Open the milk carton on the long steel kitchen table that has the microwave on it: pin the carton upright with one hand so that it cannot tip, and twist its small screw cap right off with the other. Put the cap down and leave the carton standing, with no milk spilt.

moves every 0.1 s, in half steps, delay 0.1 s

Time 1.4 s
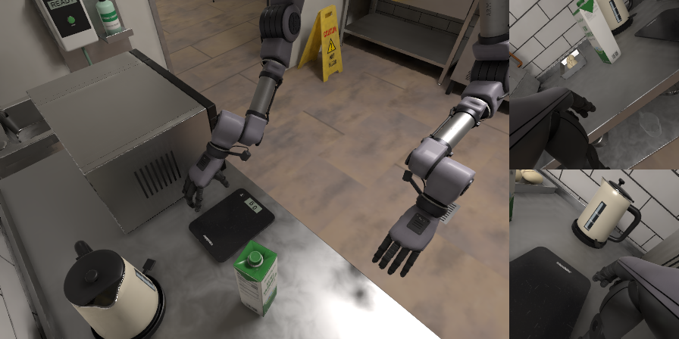C549 R458685389500600500427500432096t515488623i526605624m505606625r484606622l460602603e511593464 L579685346500600500573500568096t515512623i526395624m505394625r484394622l460398603e642611424

hold
R495490495498504500500t500503501i500497501m500496500r500496500l501497501 L487492503502500502500
R484476488497510497500t500507501i499493501m500493500r501493500l501495503 L470480508505500503500
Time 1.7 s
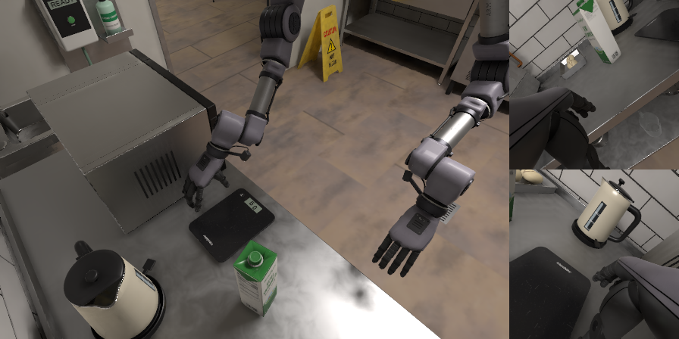C549 R458684389500600500427500432096t515488623i526605624m505606625r484606622l460602603e511593464 L578685346500600500573500568096t515512623i526395624m505394625r484394622l460398603e642611424

R474458478497516495500t500510501i499490501m500490500r501490500l502493503 L444464510507500506500
R466442470495520495500t500511500i499490500m500489500r501490500l501494503 L423452514510500508500
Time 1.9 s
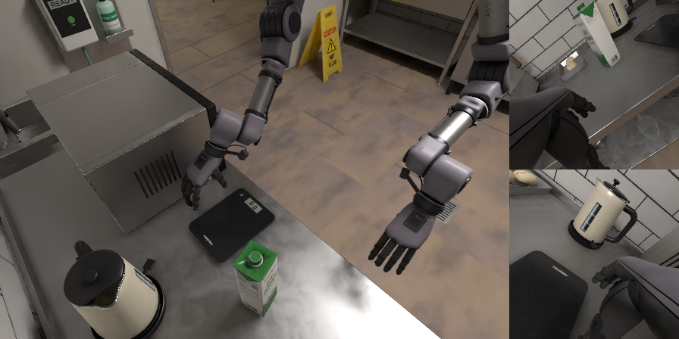C549 R455680387502600498423500437089t515495624i525598626m505599625r485599622l461597606e510591463 L573681347498600503573500568096t515512623i526395624m505394625r484394622l460398603e640612424

R466434468493524492500t500510500i499490500m500489500r501490500l501495502 L412446517514500511500
R468430468493526492500t500510500i499490500m500489500r501490500l501494502 L410444519513500513500
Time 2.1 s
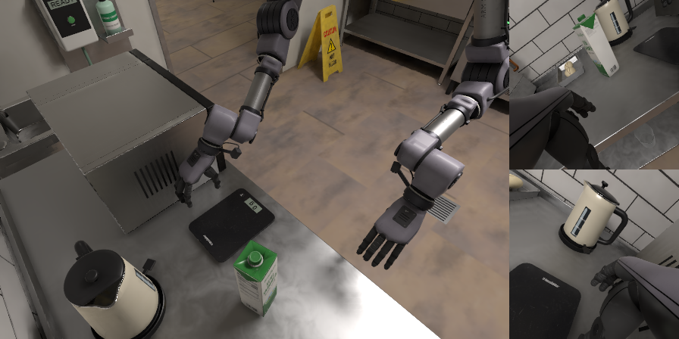C549 R452673384504600496418501443075t515502624i525592626m505592625r485592622l462594607e508588460 L563675349494600507573499568096t515512623i526395624m505394625r484394622l460398603e635614424

R469428466494524490500t500511500i499490500m500489500r501489500l502492502 L410444519513500513500
R470428469494524490500t500511500i499490500m500489500r501489500l502491501 L410444519513500513500
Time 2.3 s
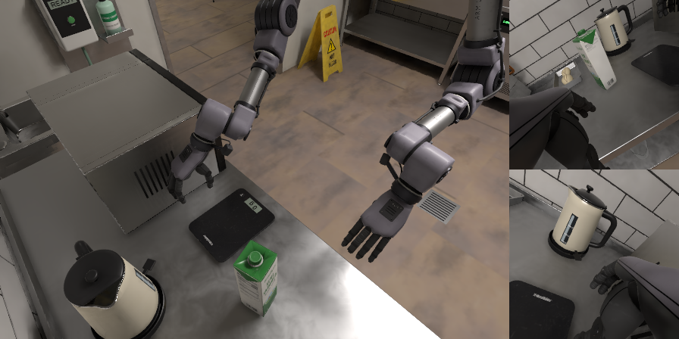C549 R449668381506600493414502449066t515506624i524586626m505587625r486588622l463590608e508587459 L556671351490599511573500568096t515512623i526395624m505394625r484394622l460398603e632615424

R472426471494524490500i500498500m500499500r500495500l502492501 L408444518515502514500
R477426474495524493500t501522497i499491499m500495499r500496500l501493500 L410444519515502514500
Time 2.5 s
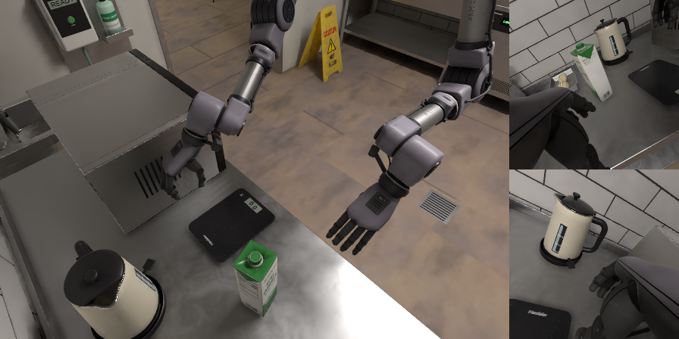C549 R446658377510599489409505459051t515514624i523580626m505580625r486580622l464583609e505580455 L544663354484597517573500568096t515512623i526395624m505394625r484394622l460398603e622617424

R479426475495522493500t500499500i500498500m500498500l500498500 L412446519515500514500
R481422475494522490500t499500500i500498500m500498500l500498500 L410444519515500514500
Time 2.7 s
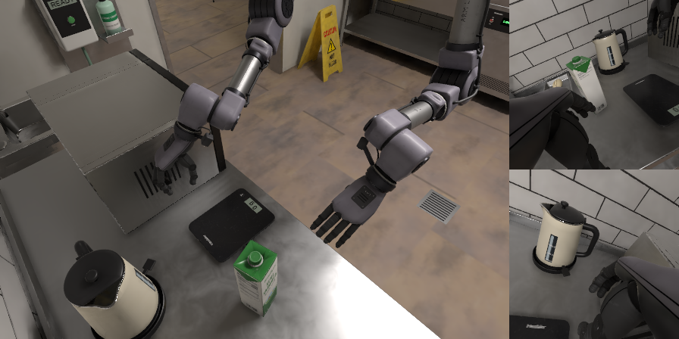C549 R444653375511599488407506465040t516523623i523577625m505580625r486579622l465580609e505579454 L537659355481596521574500568096t515512623i526395624m505394625r484394622l460398603e619618423

R482420478494522490500t499492501m500499500l500499500 L410444519517500514500
R484422480496522491500 L412446519517500514500
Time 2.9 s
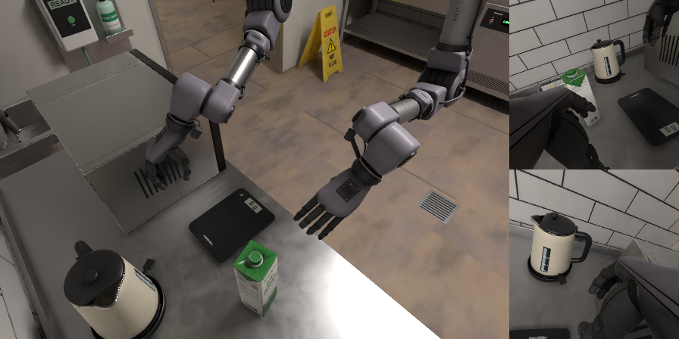C549 R442644372513598484404508472045t515518624i523577626m505579625r486578622l465580609e503575452 L527653357476593526574500568096t515512623i526395624m505394625r484394622l460398603e611618423

R487424483496520491500 L413448522517500514500
R487420485496520491500 L411448521517502516500
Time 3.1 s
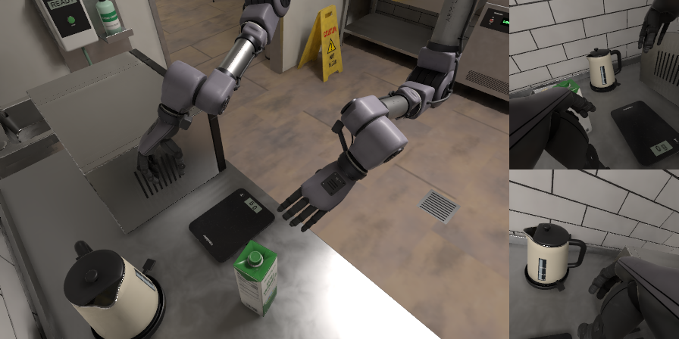C549 R440634369515597481402512481046t515517624i523578626m505578625r486578622l465579609e502569450 L516646360470589533574499568096t515512623i526395624m505394625r484394622l460398603e599617422

R490420488496520489500 L409448521517502516500
R490418490498520491500 L410448519517500516500
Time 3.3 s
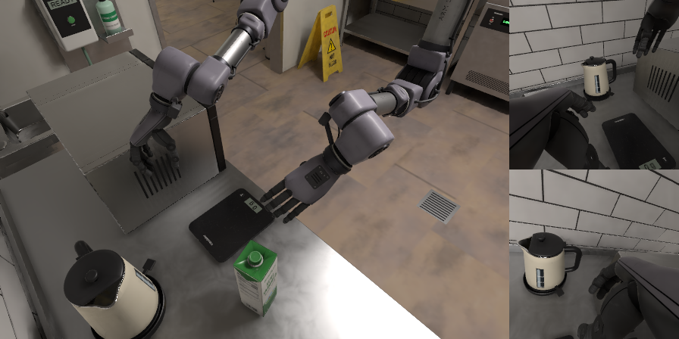C549 R440628368517596479402514487046t515516624i523578626m505578625r486578622l465579609e502567449 L508642362467586538574499567096t515512623i526395624m505394625r484394622l460398603e595617422

R491418494500520492500 L411448521519500516500
R493418494500520492500 L411448523520500519500
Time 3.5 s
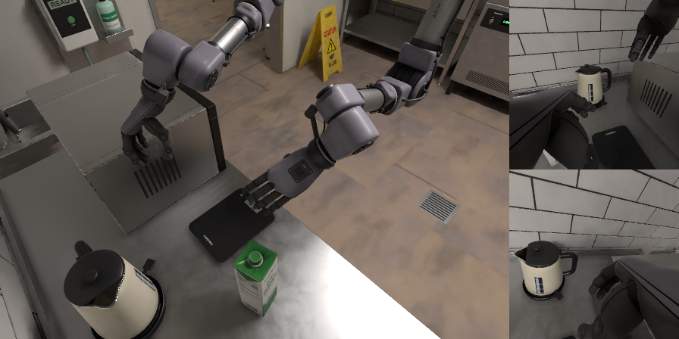C549 R438617367518595476402518496046t515516624i523578626m505578625r486578622l465579609e501561447 L496635365461580545574499567096t515512623i526395624m505394625r484394622l460398603e584614421

R494418501500520492500 L411448523520500519500
R495416505501520494500 L409450523520500519500
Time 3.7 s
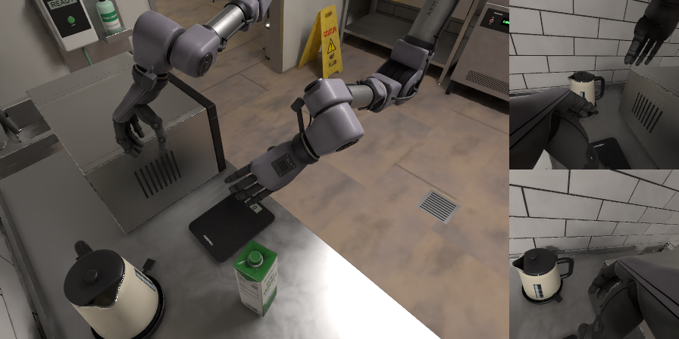C549 R438611367519595475402520501046t515516624i523578626m505578625r486578622l465579609e500558446 L489630367457576549574499567096t515512623i526395624m505394625r484394622l460398603e581613421

R493418511503518495500 L411452523522500521500
R493418515503520495500 L410452525524500522500
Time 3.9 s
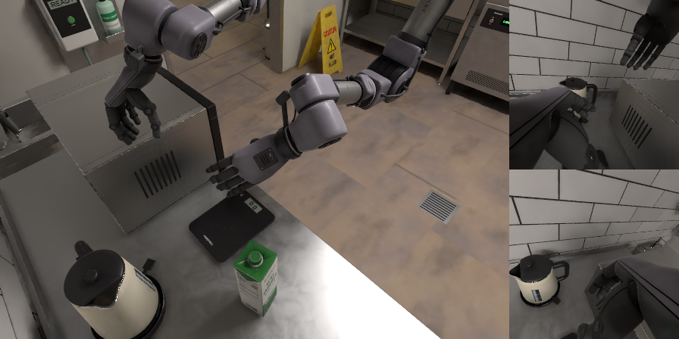C549 R437602367519595474403522509046t515516624i523578626m505578625r486578622l465579609e500555446 L479625370452569555575499567096t515512623i526395624m505394625r484394622l460398603e574610420

R490424525507520497500 L412454526526500522500
R489428532508520500500 L414456526527500525500
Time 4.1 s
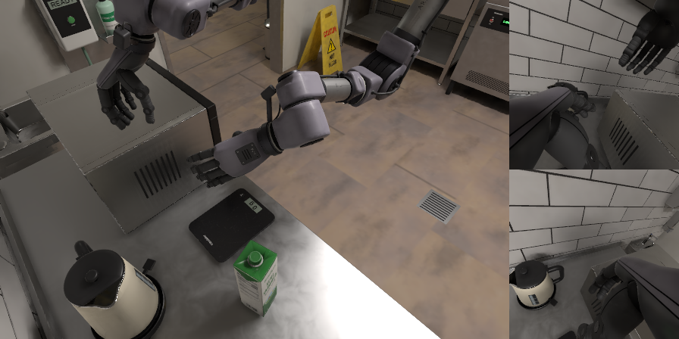C549 R436592370518595474404523518046t515516624i523578626m505578625r486578622l465579609e499550445 L467618374446557562575499566096t515512623i526395624m505394625r484394622l460398603e566606419

R485434542510520500500 L418460527527498526500
R480440551514520503500 L424464526527498526500
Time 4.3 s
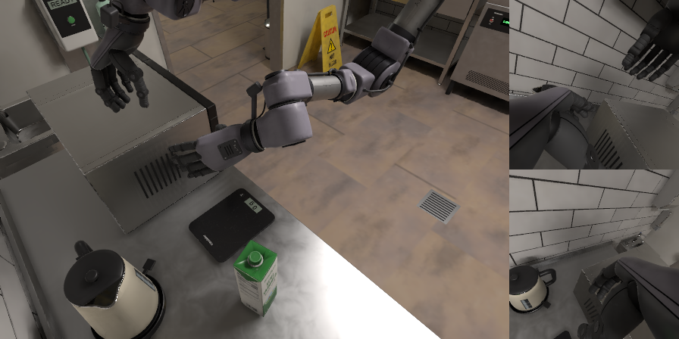C549 R435586373517595475406523524046t515516624i523578626m505578625r486578622l465579609e498549445 L460615376443548566575499566096t515512623i526395624m505394625r484394622l460398603e564604418

R476452560515520505500 L431470526529500525500
R473462566517520508500 L437474525529500525500
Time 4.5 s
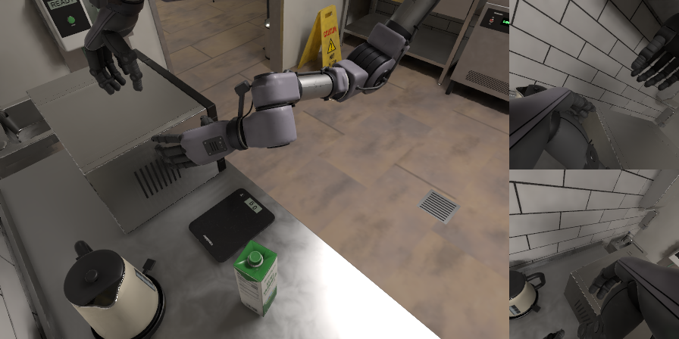C549 R432579380513597479408519534046t515516624i523578626m505578625r486578622l465579609e497548445 L451610379438532572575499566096t515512623i526395624m505394625r484394622l460398603e559600417

R470476571521520509500 L445482525529500527500
R471486575523518509500 L454488524529500527500
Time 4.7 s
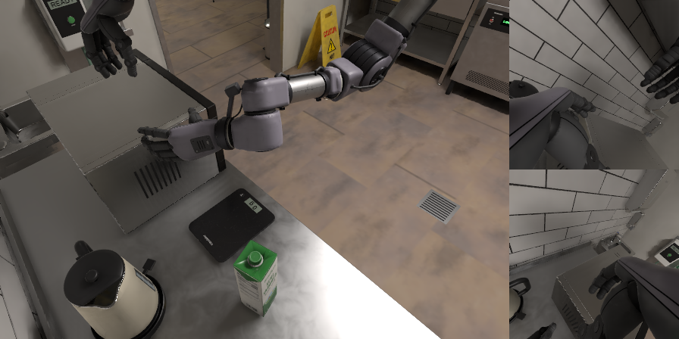C549 R429576387508598485410514541046t515516624i523578626m505578625r486578622l465579609e496549446 L445607382436519574576500565096t515512623i526395624m505394625r484394622l460398603e556598416

R474494570521516509500 L465494521525500524500
R480500561519514508500 L474498517522498519500
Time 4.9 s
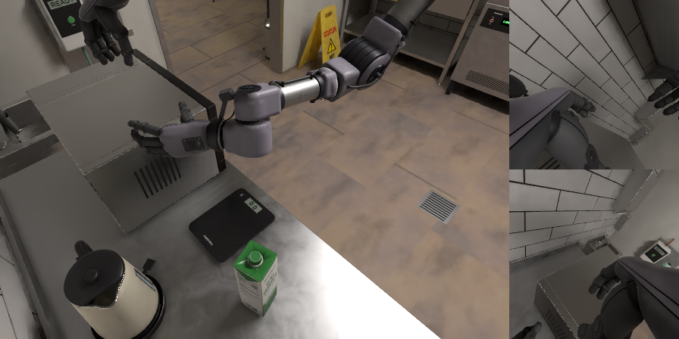C549 R426575395504600491412508547046t515516624i523578626m505578625r486578622l465579609e495552447 L440605385435506576576500565096t515512623i526395624m505394625r484394622l460398603e555596414

R485504550515510507500 L483500513519498516500
R490504535511508507500 L490502508514500511500
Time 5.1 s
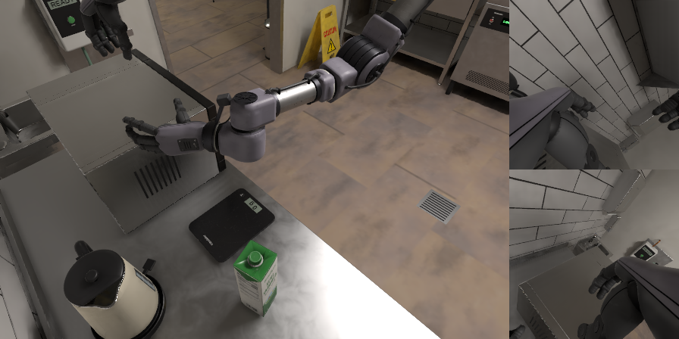C549 R425575400502600496414504551046t515516624i523578626m505578625r486578622l465579609e495553447 L439605386435498576576500565096t515512623i526395624m505394625r484394622l460398603e554595414

R493504521 L495502505509500506500
R496500509504502501500
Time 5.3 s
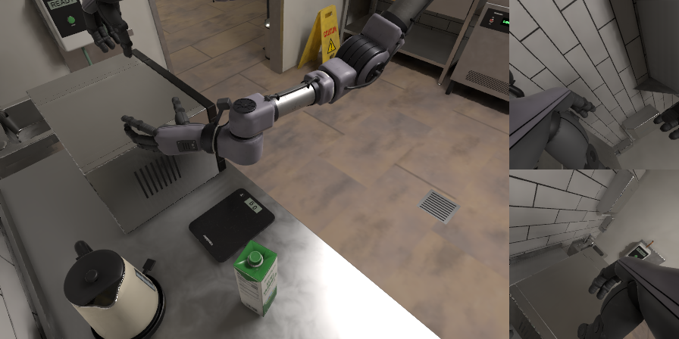C549 R424575403500600499415500553046t515516624i523578626m505578625r486578622l465579609e495556448 L438605387435492575576500565096t515512623i526395624m505394625r484394622l460398603e553594412

hold
hold
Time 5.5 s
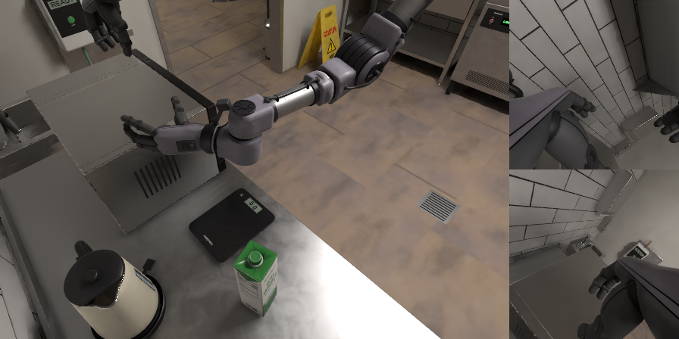C549 R423575404500600500415500553046t515516624i523578626m505578625r486578622l465579609e494556448 L438605387435491575576500565096t515512623i526395624m505394625r484394622l460398603e553594412

hold
B501504504
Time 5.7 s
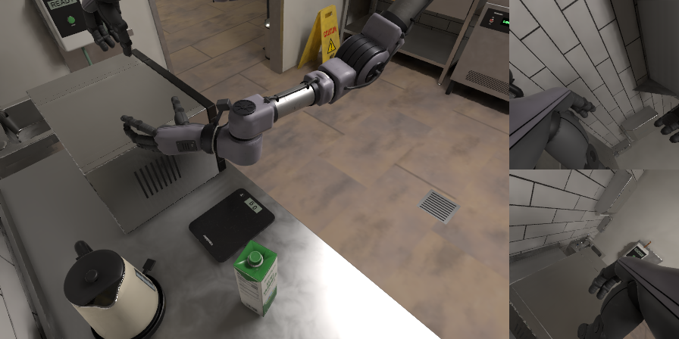C549 R423575404500600500415500553046t515516624i523578626m505578625r486578622l465579609e494556448 L438605387435491575576500565096t515512623i526395624m505394625r484394622l460398603e553594412

B503514513
B505529525
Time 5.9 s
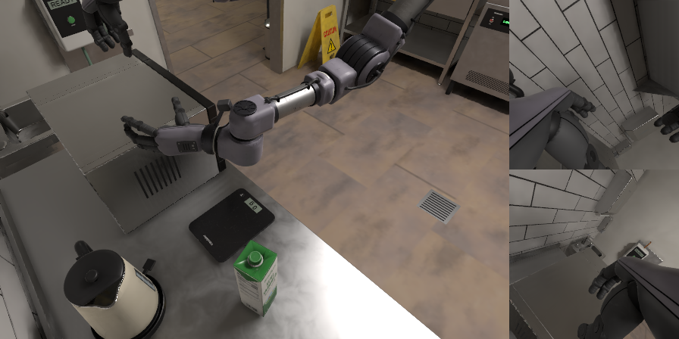C549 R424575402500600500415500553046t515516624i523578626m505578625r486578622l465579609e495556448 L439605385434491575575500566096t515512623i526395624m505394625r484394622l460398603e554594412

B506543537
B507554547
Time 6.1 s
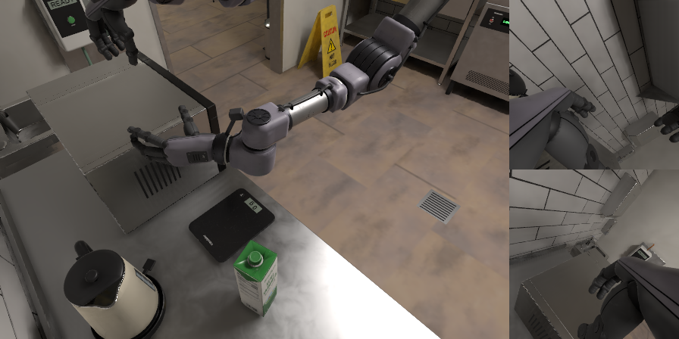C549 R432575390500600500413500549046t515516624i523578626m505578625r486578622l465579609e499556441 L447605374431491572572500569096t515512623i526395624m505394625r484394622l460398603e559594407

R502502498 B508561553
B509564556
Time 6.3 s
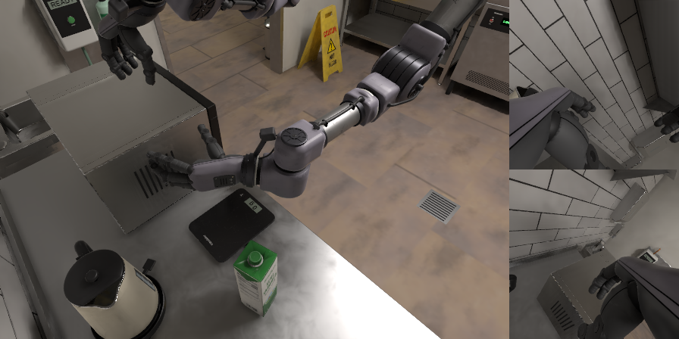C549 R450575365500600500409500541046t515516624i523578626m505578625r486578622l465579609e515556419 L467605350425492566566500575096t515512623i526395624m505394625r484394622l460398603e578594391

B509561554
B508556550
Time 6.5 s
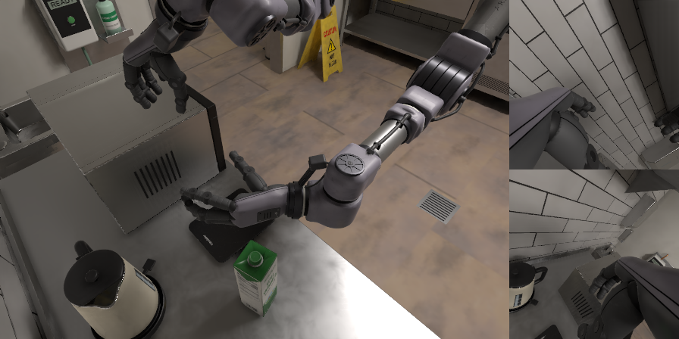C549 R468576344500600500406500534046t515516624i523578626m505578625r486578622l465579609e528556403 L485605331420492559560500580096t515512623i526395624m505394625r484394622l460398603e593594381

B506548543
B505536532
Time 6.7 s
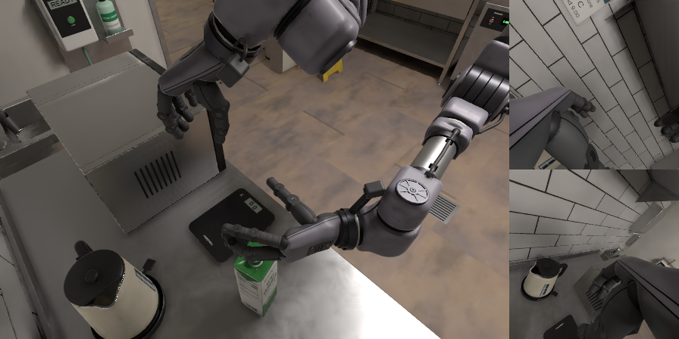C549 R480575331500600500404500529046t515516624i523578626m505578625r486578622l465579609e534556396 L499605319417492555555500583096t515512623i526395624m505394625r484394622l460398603e600594376

B503521519
hold
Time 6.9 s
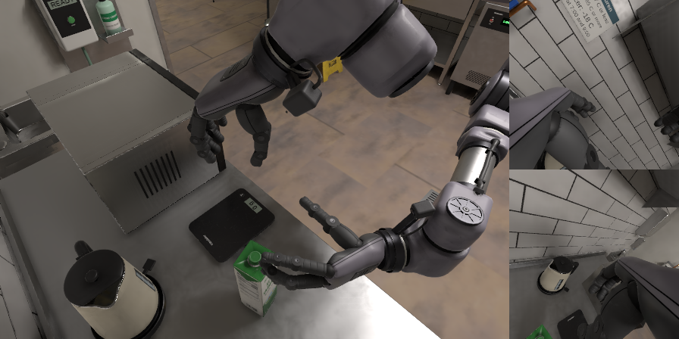C549 R492576322500600500403500524046t515516624i523578626m505578625r486578622l465579609e544556387 L510605310415492552552500586096t515512623i526395624m505394625r484394622l460398603e610594371

hold
hold
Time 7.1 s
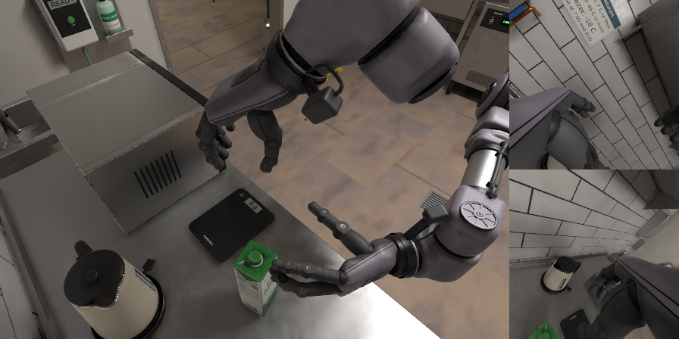C549 R493576321500600500403500524046t515516624i523578626m505578625r486578622l465579609e546556385 L511605309415492551551500586096t515512623i526395624m505394625r484394622l460398603e613594369

hold
hold
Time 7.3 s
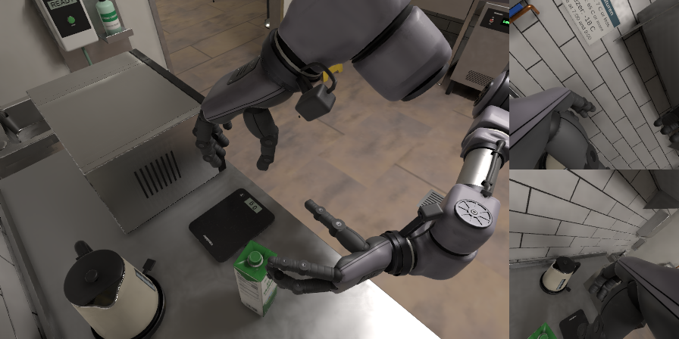C549 R492576321500600500403500524046t515516624i523578626m505578625r486578622l465579609e546556386 L511605310415492551552500586096t515512623i526395624m505394625r484394622l460398603e613594370

hold
hold
R500504500 L500504500
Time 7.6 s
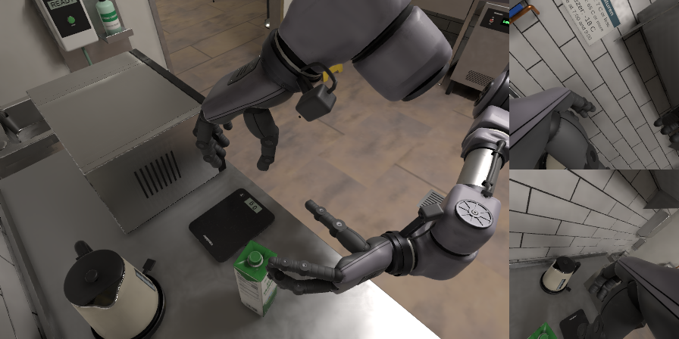C549 R492576321500600500403500524046t515516624i523578626m505578625r486578622l465579609e546556386 L511605309415492551551500586096t515512623i526395624m505394625r484394622l460398603e613594370

R500512500e500512500 L500512500e500512500
R500522500e500524500 L500522500e500524500
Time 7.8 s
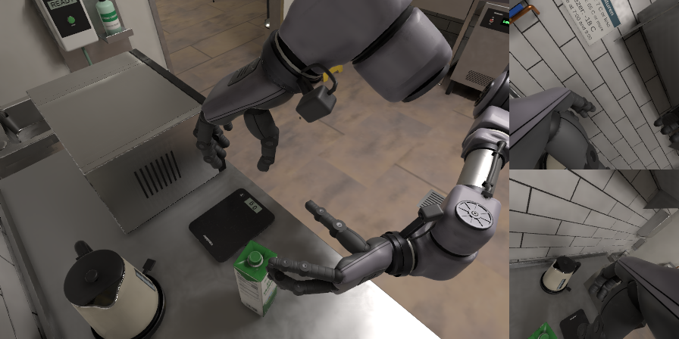C549 R492577321500600500403500524046t515516624i523578626m505578625r486578622l465579609e546557386 L511606309415492551551500586096t515512623i526395624m505394625r484394622l460398603e613594369

R500532500e500534500 L500534500e500536502
R500540500e500540500 L500540500e500540500
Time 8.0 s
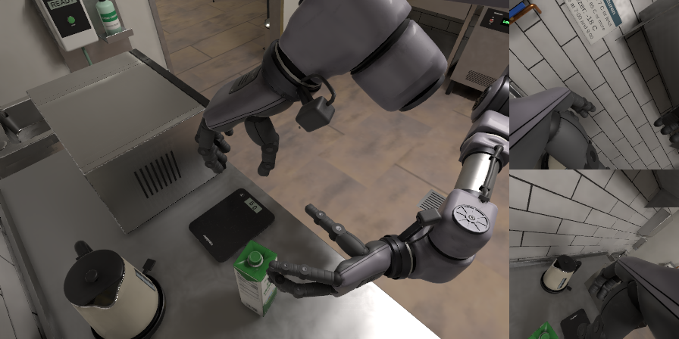C549 R492580321500600500403500524046t515516624i523578626m505578625r486578622l465579609e546560386 L511609309415492551551500586096t515512623i526395624m505394625r484394622l460398603e613598370

R500550500e500548500 L500550500e500542498
R500556500e502550502 L500554500e501540494
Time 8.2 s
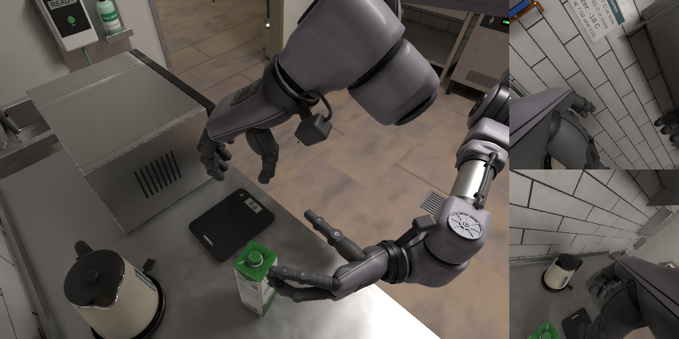C549 R492584321500600500403500524046t515516624i523578626m505578625r486578622l465579609e546562386 L511613309415492551551500586096t515512623i526395624m505394625r484394622l460398603e613600370

R500548500e500546500 L500548500e500540498
R500544500e500544500 L500544500e500542500
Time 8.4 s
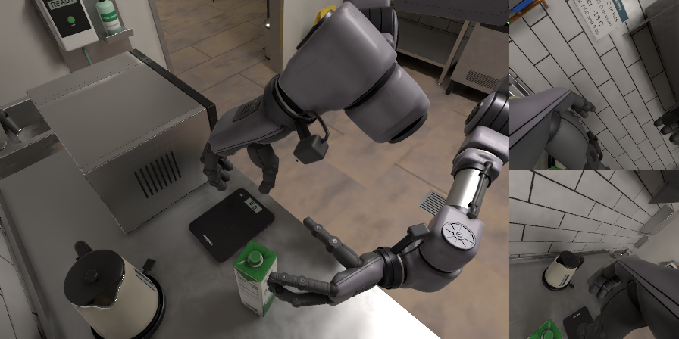C549 R492591321500600500403500524046t515516624i523578626m505578625r486578622l465579609e546570386 L511620309415491551551500586096t515512623i526395624m505394625r484394622l460398603e613606369

R500540500e500542500 L500542500e500542500
R500542500e500542500 L500544500e500542500
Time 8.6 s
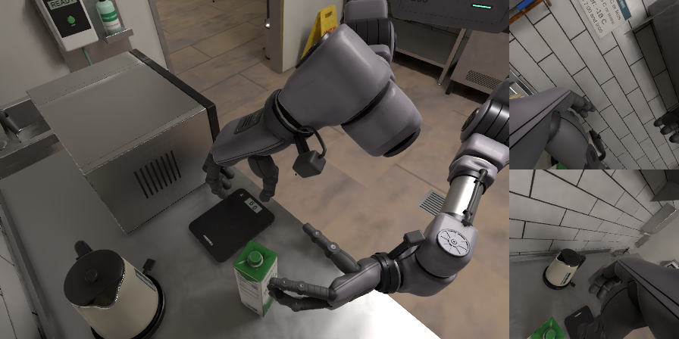C549 R492595321500600500403500524046t515516624i523578626m505578625r486578622l465579609e546574386 L511624309415492551551500586096t515512623i526395624m505394625r484394622l460398603e613611369

R500542500e500542500 L500542500e500544500
R500542500e500544500 L500542500e500542500
